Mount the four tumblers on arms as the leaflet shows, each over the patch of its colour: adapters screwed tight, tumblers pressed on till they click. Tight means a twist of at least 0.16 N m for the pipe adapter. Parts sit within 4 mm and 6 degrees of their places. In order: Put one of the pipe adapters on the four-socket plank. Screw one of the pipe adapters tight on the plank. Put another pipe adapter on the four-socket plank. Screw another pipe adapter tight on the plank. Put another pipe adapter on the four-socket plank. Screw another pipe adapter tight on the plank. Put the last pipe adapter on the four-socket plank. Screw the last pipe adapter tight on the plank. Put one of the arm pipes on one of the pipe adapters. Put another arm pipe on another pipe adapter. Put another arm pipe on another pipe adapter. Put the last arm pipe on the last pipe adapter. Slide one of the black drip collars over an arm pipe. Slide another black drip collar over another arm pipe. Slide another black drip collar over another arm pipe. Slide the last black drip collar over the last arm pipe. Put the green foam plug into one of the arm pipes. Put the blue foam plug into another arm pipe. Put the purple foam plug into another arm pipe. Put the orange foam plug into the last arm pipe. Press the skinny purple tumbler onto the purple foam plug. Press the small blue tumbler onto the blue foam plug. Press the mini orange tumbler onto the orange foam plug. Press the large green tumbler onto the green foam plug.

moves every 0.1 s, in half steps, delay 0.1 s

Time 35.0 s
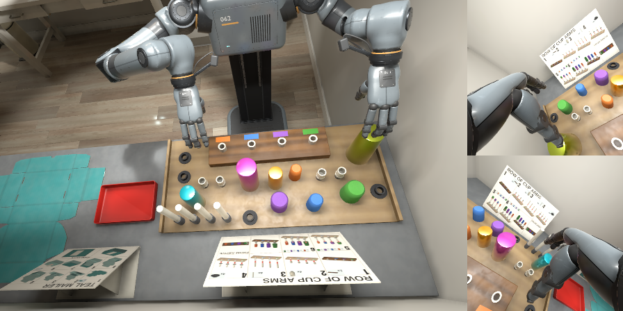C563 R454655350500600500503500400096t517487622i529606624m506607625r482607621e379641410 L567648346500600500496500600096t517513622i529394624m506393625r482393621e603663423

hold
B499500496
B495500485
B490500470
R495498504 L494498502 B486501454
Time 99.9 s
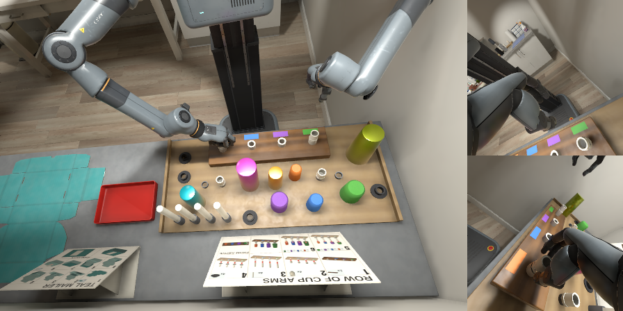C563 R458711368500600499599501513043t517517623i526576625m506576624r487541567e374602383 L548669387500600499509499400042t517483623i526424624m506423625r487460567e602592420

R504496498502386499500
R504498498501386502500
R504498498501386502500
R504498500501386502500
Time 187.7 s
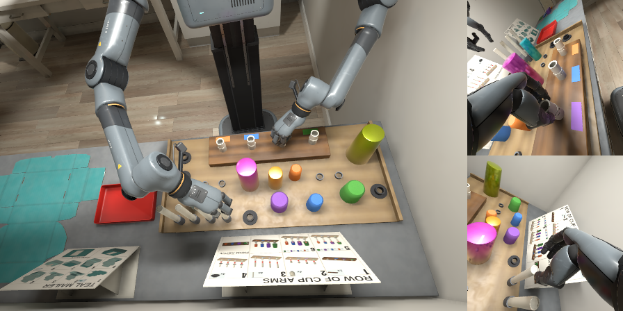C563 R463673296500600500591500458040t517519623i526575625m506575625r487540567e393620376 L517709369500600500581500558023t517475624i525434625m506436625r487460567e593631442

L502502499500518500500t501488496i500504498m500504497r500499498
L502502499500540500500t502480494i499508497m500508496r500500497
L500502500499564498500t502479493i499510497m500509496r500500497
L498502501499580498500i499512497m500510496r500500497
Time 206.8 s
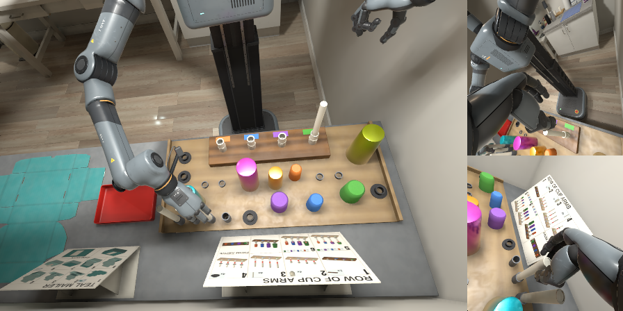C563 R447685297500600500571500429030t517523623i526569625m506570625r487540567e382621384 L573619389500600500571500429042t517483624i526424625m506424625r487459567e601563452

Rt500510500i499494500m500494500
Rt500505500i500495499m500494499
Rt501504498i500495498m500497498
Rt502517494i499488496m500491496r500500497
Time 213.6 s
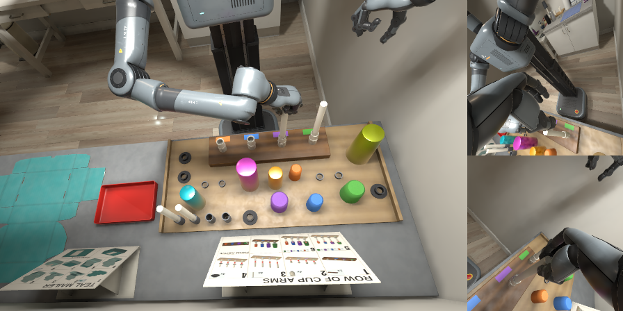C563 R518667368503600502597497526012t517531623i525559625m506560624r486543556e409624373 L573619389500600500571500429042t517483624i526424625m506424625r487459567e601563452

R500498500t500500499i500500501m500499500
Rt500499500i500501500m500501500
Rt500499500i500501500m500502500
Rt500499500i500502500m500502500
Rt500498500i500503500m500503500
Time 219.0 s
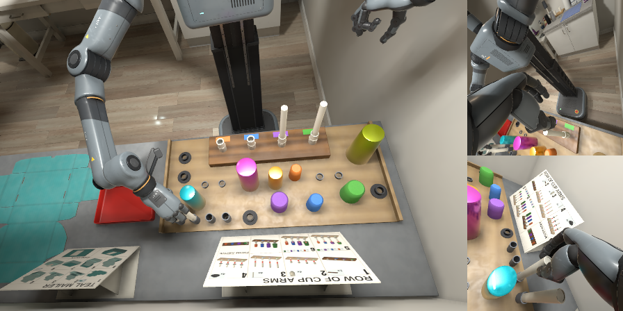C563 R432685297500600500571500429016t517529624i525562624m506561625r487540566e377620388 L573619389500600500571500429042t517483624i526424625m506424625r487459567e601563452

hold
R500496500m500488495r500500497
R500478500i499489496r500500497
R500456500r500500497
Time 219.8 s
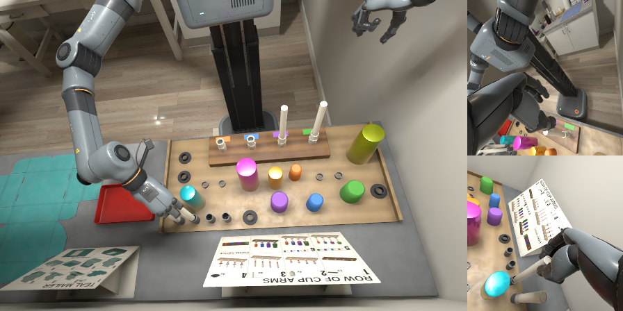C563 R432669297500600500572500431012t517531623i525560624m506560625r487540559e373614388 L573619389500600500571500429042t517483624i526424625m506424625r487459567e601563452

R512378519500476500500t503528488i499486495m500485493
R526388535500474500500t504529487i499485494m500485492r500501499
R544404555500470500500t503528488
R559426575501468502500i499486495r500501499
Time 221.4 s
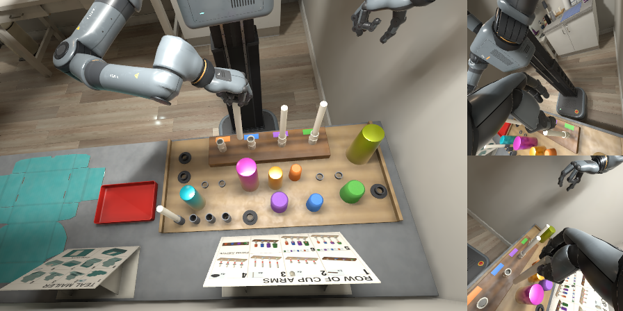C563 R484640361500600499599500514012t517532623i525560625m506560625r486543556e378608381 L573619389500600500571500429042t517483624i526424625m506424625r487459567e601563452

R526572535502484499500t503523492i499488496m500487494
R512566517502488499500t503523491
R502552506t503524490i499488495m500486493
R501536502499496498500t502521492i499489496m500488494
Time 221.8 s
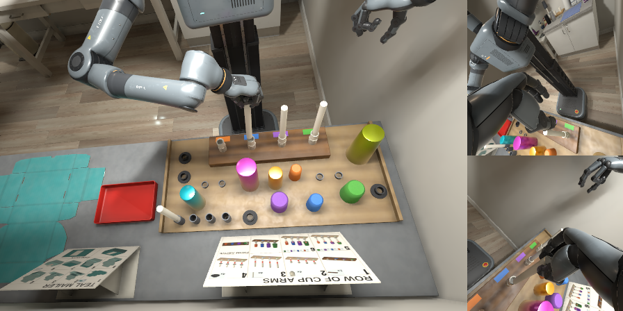C563 R489655368499600500597501525012t517532623i525560625m506560625r486543556e383616380 L573619389500600500571500429042t517483624i526424625m506424625r487459567e601563452

R500518500t502516495i499492497m500490496
R500506500500500500500t502518494m500490495
Rt502519494i499491497
hold
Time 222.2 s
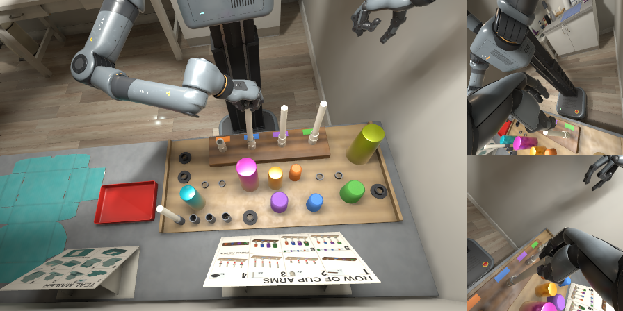C563 R489658368500600500597500526012t517531623i525560624m506560625r486543556e383618381 L573619389500600500571500429042t517483624i526424625m506424625r487459567e601563452

Rt502520493m500489495
R499500503
R501502506
R501504506
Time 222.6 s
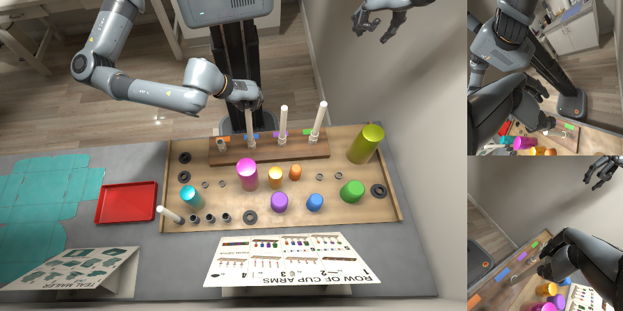C563 R489658368500600500597500526012t517531623i525560624m506560624r486543556e383618381 L573619389500600500571500429042t517483624i526424625m506424625r487459567e601563452

R502504506
R502504504
R500504500
R499506498
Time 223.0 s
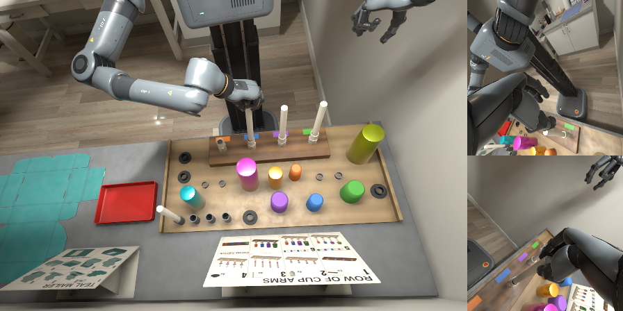C563 R489659369500600500597500526012t517531623i525560624m506560624r486543556e383618382 L573619389500600500571500429042t517483624i526424625m506424625r487459567e601563452

R500506500
R500506500
R500506500
R499508498
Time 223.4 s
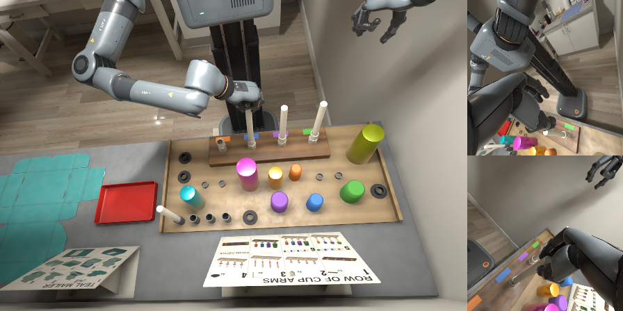C563 R489661369500600500597500526012t517531623i525560624m506560624r486543556e383619382 L573619389500600500571500429042t517483624i526424625m506424625r487459567e601563452

R496508495501500497500
R493508494503500497500
R493508494503500497500
R496510495504500498500
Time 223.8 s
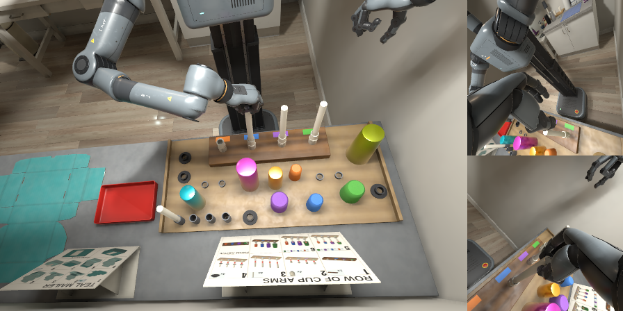C563 R488663368502600501597498526012t517531623i525560624m506560625r486543556e383620383 L573619389500600500571500429042t517483624i526424625m506424625r487459567e601563452

R498510496502500499500
R500510500
R500512500
R499512498
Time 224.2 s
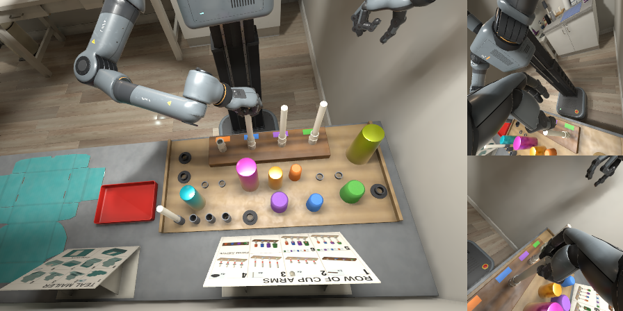C563 R488665368502600502597497526012t517531623i525560624m506560625r486543556e382621384 L573619389500600500571500429042t517483624i526424625m506424625r487459567e601563452

R497510499502500499500
R498510501
R500512500
R499508498
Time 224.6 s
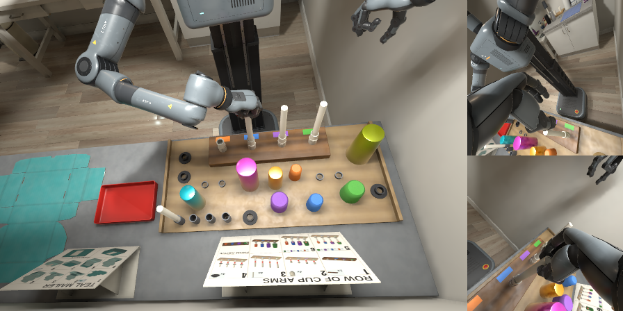C563 R488667368503600503597497526012t517531623i525560624m506560624r486543556e382622385 L573619389500600500571500429042t517483624i526424625m506424625r487459567e601563452

R500500500t502524491i499489496m500487494
Rt503525490i499488495
R500500500
hold
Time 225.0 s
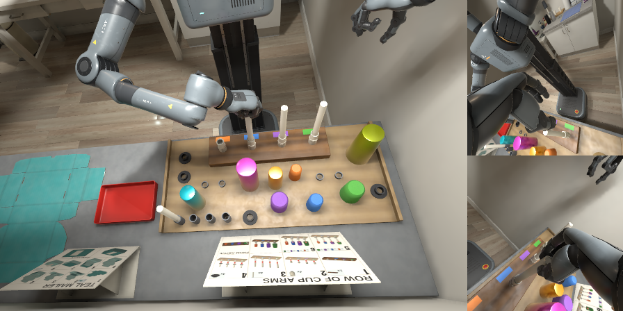C563 R488667367503600503597497526012t517532623i525560624m506560625r486543556e383622385 L573619389500600500571500429042t517483624i526424625m506424625r487459567e601563452

hold
hold
R500498500t502519494i499491497m500489495
Rt501506498i500497499m500496498
Rt500499500i500501500m500501500
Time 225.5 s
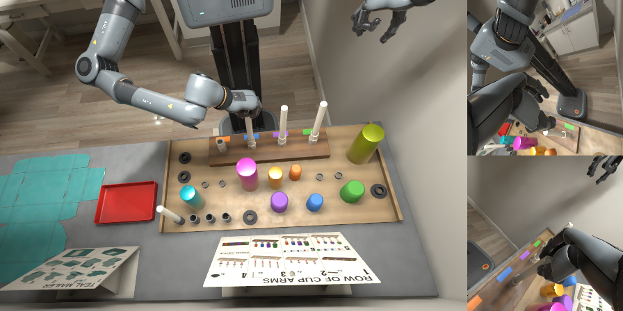C563 R488667368502600503597497526012t517532623i525560624m506560625r486543556e382622385 L573619389500600500571500429042t517483624i526424625m506424625r487459567e601563452

Rt500499500i500501500m500501500
Rt500499500i500502500m500502500
R500496500t500498500i500502500m500502500
R500478500t500495500i501506500m500507500r500499502
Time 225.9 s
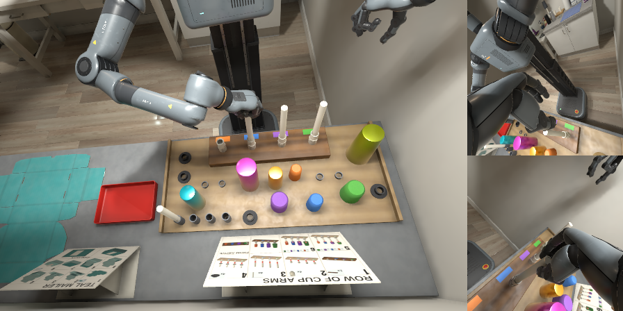C563 R488667367502600503597497526017t517529623i525562624m506562625r486543556e382622385 L573619389500600500571500429042t517483624i526424625m506424625r487459567e601563452

R497458499t500490500i501511500m500512500r500499505
R491436493500506500500i501511500r500497506
R479426481500512500500r500498506
R454442455500520500500r500499505
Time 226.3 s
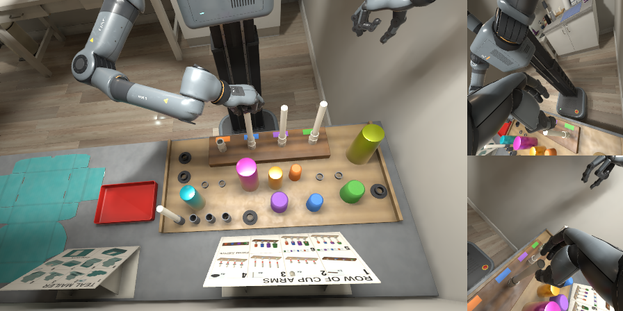C563 R487659367503600503597497524036t517521623i526572624m506573625r487541561e381619383 L573619389500600500571500429042t517483624i526424625m506424625r487459567e601563452

R430466430500526500500
R418486418500528500500r500501502
R414496413500530500500
R416500412499532503500r500500501
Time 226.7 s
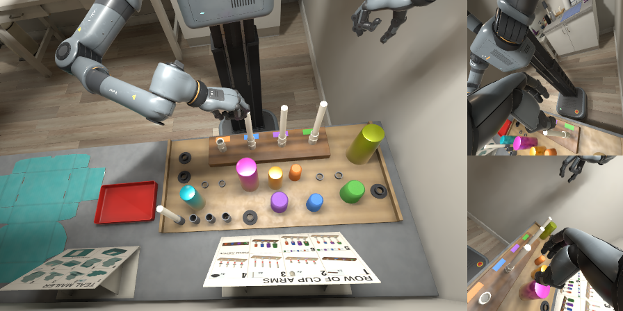C563 R474650353503600502600497507040t517519623i526575624m506575625r487540566e373612388 L573619389500600500571500429042t517483624i526424625m506424625r487459567e601563452

R416500412499534503500
R419500415498536501500
R417500414498536501500
R417500414499536503500
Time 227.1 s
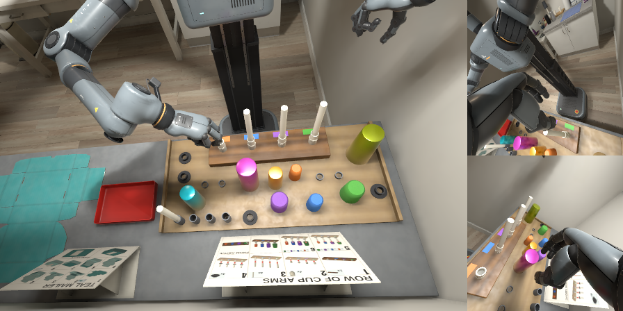C563 R456650334503600501598497482040t517519623i526575624m506575625r487540567e366608393 L573619389500600500571500429042t517483624i526424625m506424625r487459567e601563452

R416500412501536502500
R416502412500536500500
R418506416498534501500
R419516415499532503500
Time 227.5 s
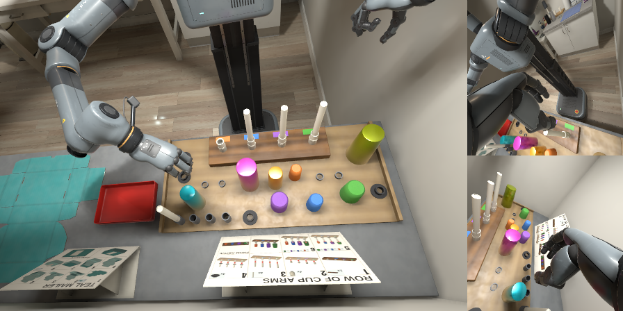C563 R438650316502600501590498456040t517519623i526575624m506575625r487540567e365605394 L573619389500600500571500429042t517483624i526424625m506424625r487459567e601563452

R424530420499530503500
R438552433499528503500
R454570450499524503500
R474572470498518501500
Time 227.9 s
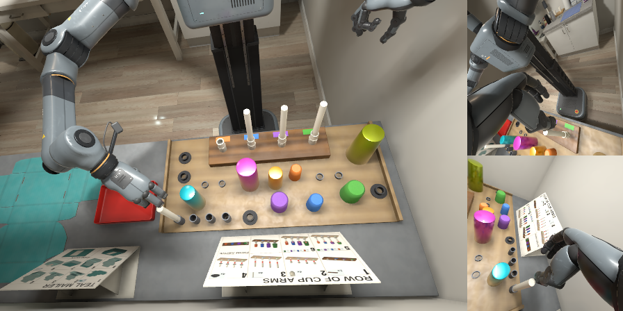C563 R421657299501600500578499437040t517519623i526575624m506575625r487540567e368607392 L573619389500600500571500429042t517483624i526424625m506424625r487459567e601563452

R489564485498512501500
R496552495499508503500
R502534499
R500518500
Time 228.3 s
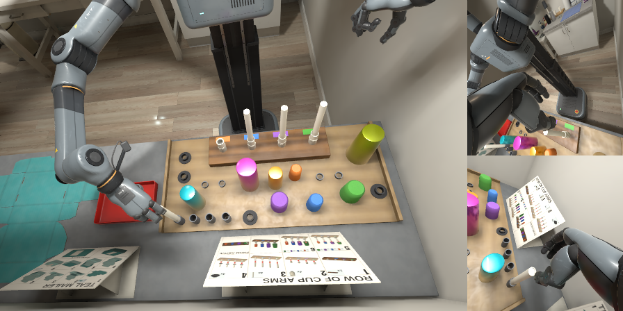C563 R417670295500600500571500430040t517519623i526575624m506575625r487540567e370612391 L573619389500600500571500429042t517483624i526424625m506424625r487459567e601563452

hold
hold
hold
hold
R498516505
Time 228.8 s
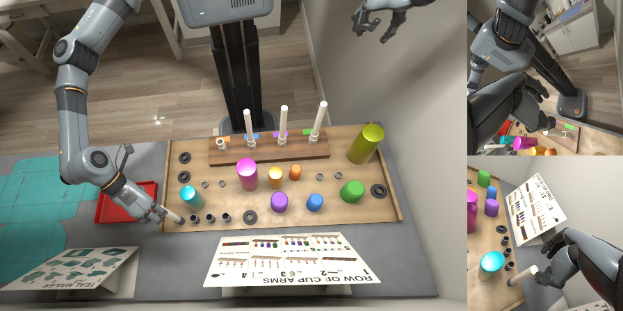C563 R417673295500600500571500429040t517519623i526575624m506575625r487540567e371613391 L573619389500600500571500429042t517483624i526424625m506424625r487459567e601563452

R497534508
R497546508
R497546503
R498538501500502500500
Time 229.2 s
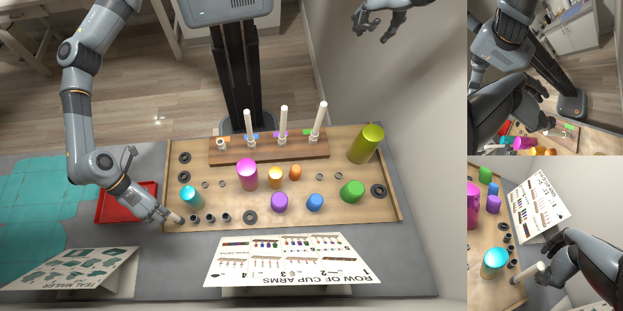C563 R417680296500600500571500429040t517519623i526575624m506575625r487540567e371616392 L573619389500600500571500429042t517483624i526424625m506424625r487459567e601563452

R500528500
R500512500
hold
hold
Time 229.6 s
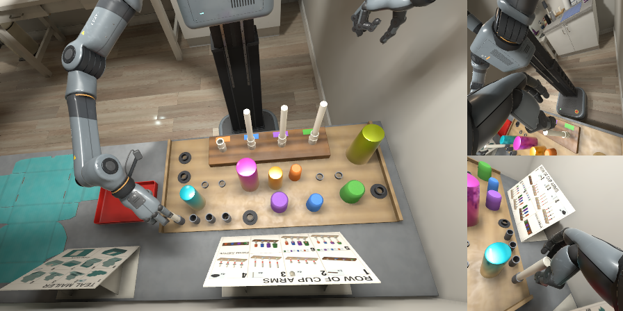C563 R417685296500600500570500429040t517519623i526575624m506575625r487540567e372618392 L573619389500600500571500429042t517483624i526424625m506424625r487459567e601563452

R500500500
Rt500502500i500498500m500497499
R500502500t500508500i499492500m500491499
R500502500t500511500i499489500m500488500
R500502500t500510500i499489500m500489500
Rt500509500i499490500
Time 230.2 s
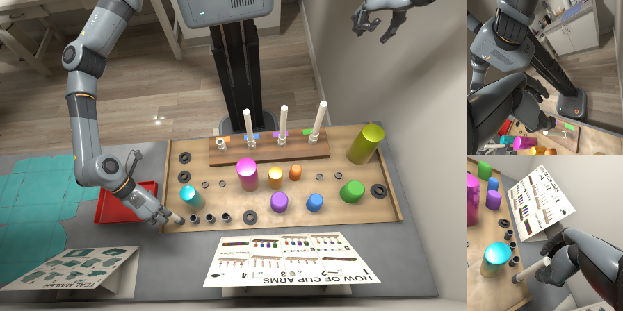C563 R417685296500600500570500429026t517525623i525568625m506567624r487540567e372618392 L573619389500600500571500429042t517483624i526424625m506424625r487459567e601563452

Rt500507500i500495500m500495500
Rt501503499i500498499m500498499
Rt502515495i499493497m500492496r500500498
Rt503522492i499489496m500489495r500500497
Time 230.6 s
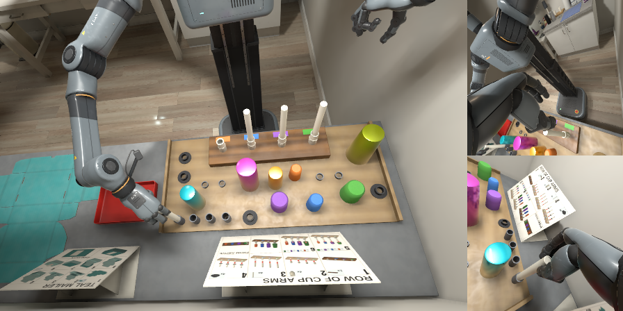C563 R417685296500600500570500429015t516530624i525562625m506561625r487540567e373618392 L573619389500600500571500429042t517483624i526424625m506424625r487459567e601563452

Rt502521492r500500497
Rt502522492i499487496m500488495r500500497
R500496500r500500497
R500480500r500500497
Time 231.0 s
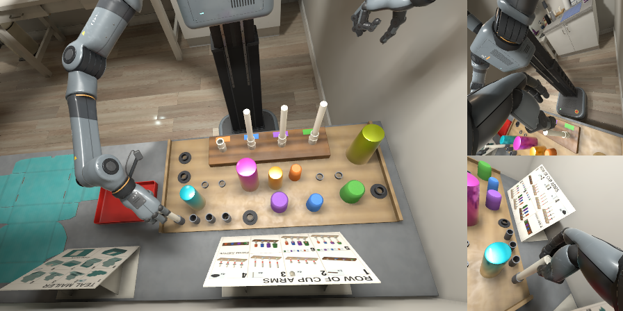C563 R417685296500600500570500429012t517532623i525561624m506560624r487540563e373619392 L573619389500600500571500429042t517483624i526424625m506424625r487459567e601563452

R500460500r500500497
R498438501
R499418503500498500500t503521492i499489496r500501497
R499398503500490500500
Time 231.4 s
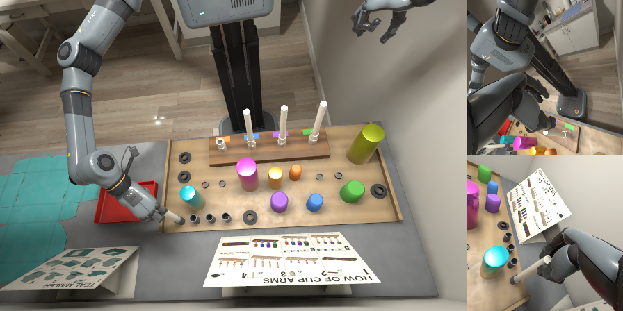C563 R417678296500600500570500429012t517532623i525561625m506560624r487540559e370615392 L573619389500600500571500429042t517483624i526424625m506424625r487459567e601563452

R502388504502482499500
R507384512502476499500t503524491i499487495m500488494r500501499
R516388526500472500500t503527489i499486494m500486493
R528402549500470500500t504530487i499484494m500485493r500502499
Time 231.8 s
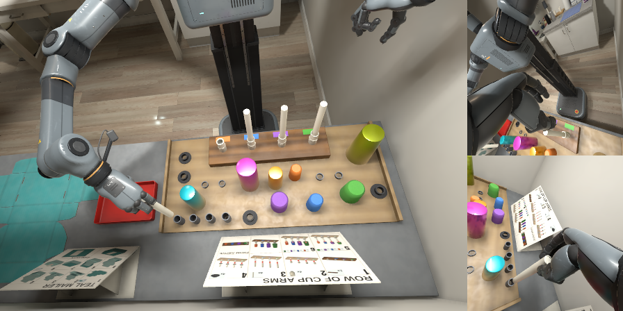C563 R417655297500600500578500437012t517532623i525561624m506560624r487541557e368606391 L573619389500600500571500429042t517483624i526424625m506424625r487459567e601563452

R540422572500468500500e482480519
R549446588500466500500
R556464598502466499500
R559482601502464499500t503528488
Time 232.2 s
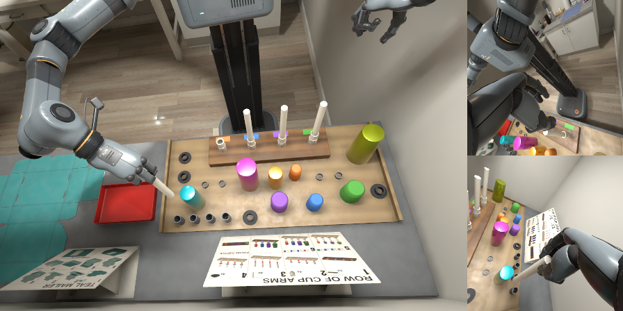C563 R425637311500600499590500457012t517532623i525561625m506560624r486543556e363600395 L573619389500600500571500429042t517483624i526424625m506424625r487459567e601563452

R560494603502464499500
R562500602502464499500t503527489i499485494m500486493
R563502604502464499500
R560504603502466499500t503526490i499486495
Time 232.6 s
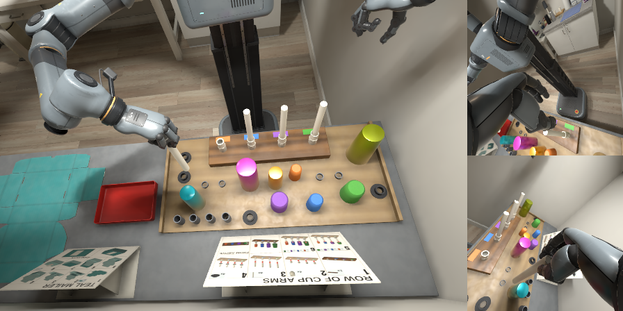C563 R438635332500600499598500481012t516532623i525560624m506560624r486543556e360599400 L573619389500600500571500429042t517483624i526424625m506424625r487459567e601563452

R560508603502468499500
R559522601502468499500
R557538595502470499500t503525490m500486494
R545554574502474499500
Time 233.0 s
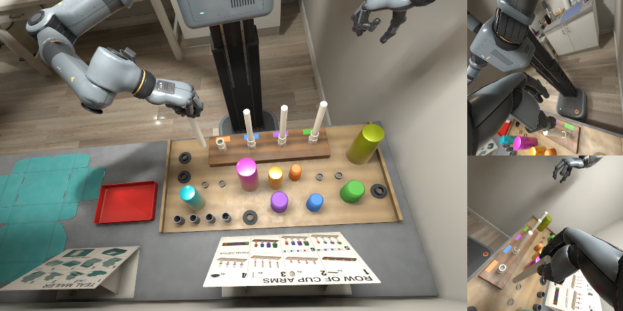C563 R451637354500600499600500506012t516532623i525560625m506560624r486543556e359600402 L573619389500600500571500429042t517483624i526424625m506424625r487459567e601563452

R534568553502478499500i499487495m500487494
R520568531502482499500
R508562514500488500500
R502548506499494498500
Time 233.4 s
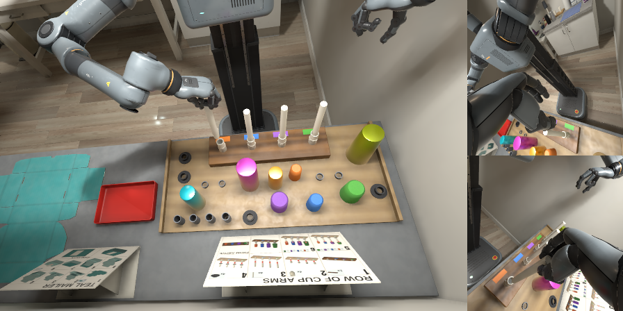C563 R459650366500600500597500523012t516532623i525560624m506560625r486543556e361607401 L573619389500600500571500429042t517483624i526424625m506424625r487459567e601563452

R502534504t503524491
R500516500500498500500
R500504500
hold
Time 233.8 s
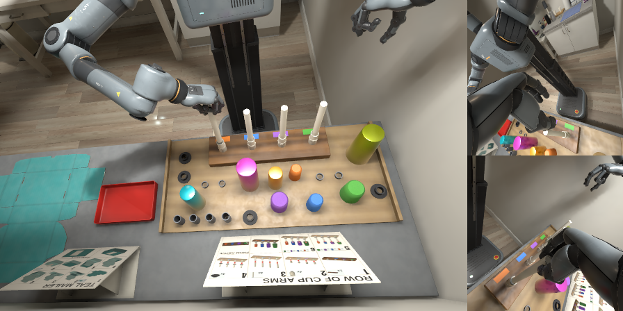C563 R459658367501600500597499526012t516532623i525560624m506560625r486543556e362610402 L573619389500600500571500429042t517483624i526424625m506424625r487459567e601563452

hold
hold
R498504501
R501508502
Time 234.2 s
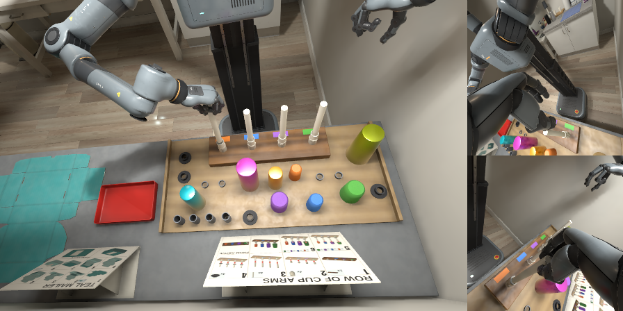C563 R459658367500600500597500526012t516532623i525560624m506560625r486543556e362610401 L573619389500600500571500429042t517483624i526424625m506424625r487459567e601563452

R501510502
R500508500
R500506500
R500506500
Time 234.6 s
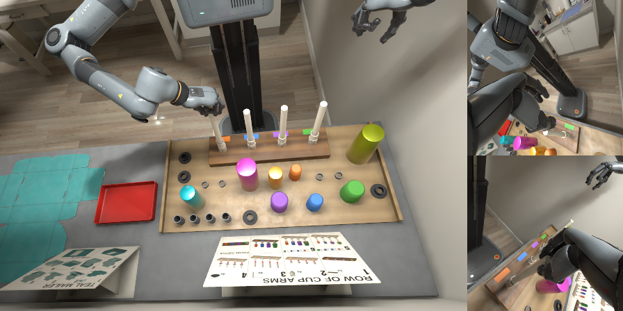C563 R459660367500600500597500526012t516532623i525560624m506560625r486543556e362611402 L573619389500600500571500429042t517483624i526424625m506424625r487459567e601563452

R500506500
R500506500
R497508499499500498500
R495510498501500497500
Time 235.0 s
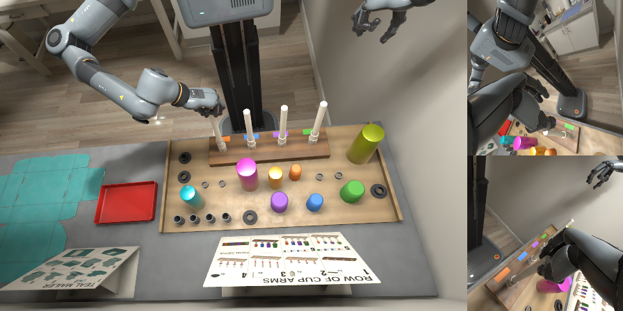C563 R459661367501600500597499526012t516532623i525560624m506560625r486543556e363612402 L573619389500600500571500429042t517483624i526424625m506424625r487459567e601563452

R493510499501500497500
R493510499501500497500
R495510498
R497510499
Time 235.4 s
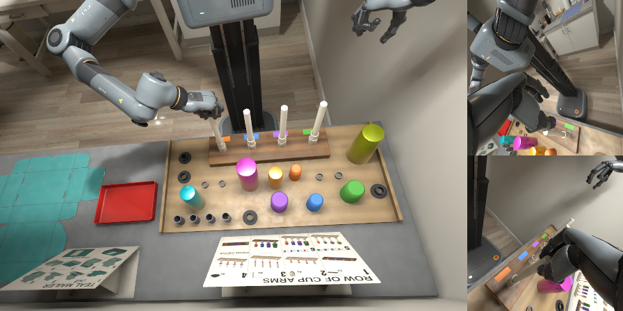C563 R458664367502600501596497526012t516532623i525560624m506560625r486543556e362612403 L573619389500600500571500429042t517483624i526424625m506424625r487459567e601563452

R500510500501500497500
R500510500
R500512500
R500512500
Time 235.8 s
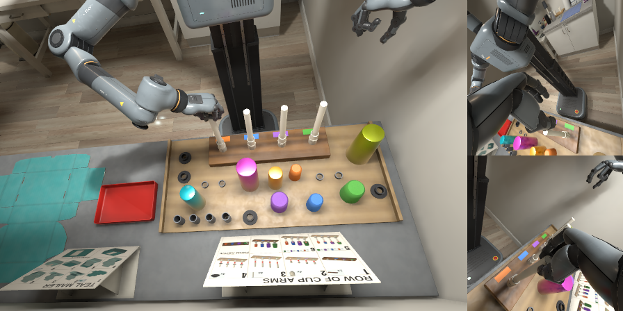C563 R457666367504600501596496526012t516532623i525560624m506560625r486543556e362613404 L573619389500600500571500429042t517483624i526424625m506424625r487459567e601563452

R498510501
R498510501
hold
R500498500
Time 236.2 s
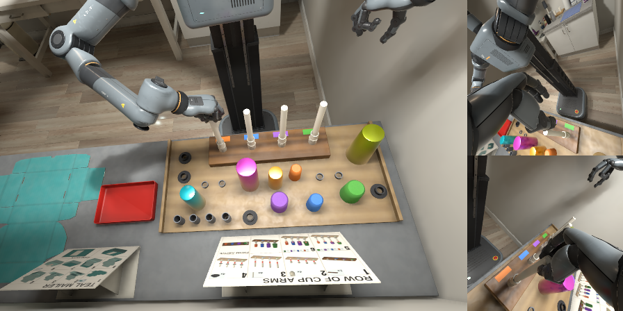C563 R457668367504600501596496526012t516532623i525560624m506560624r486543556e362614405 L573619389500600500571500429042t517483624i526424625m506424625r487459567e601563452

hold
hold
hold
hold
